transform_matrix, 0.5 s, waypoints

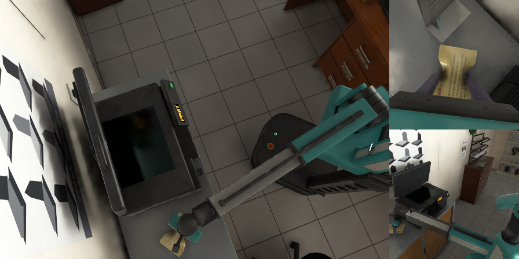R 533 776 33, 4 24 -97, 98 -17 0, 76. Camera 533 646 1371, 10 -23 -97, -91 -42 0
matrix: 0.168 0.985 0.042 0.533 0.956 -0.173 0.237 0.776 0.241 0.000 -0.971 0.033; gripper: 0.076

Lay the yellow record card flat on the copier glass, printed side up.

matrix: 0.448 0.887 0.117 0.561 0.864 -0.462 0.197 0.763 0.229 0.013 -0.973 0.213
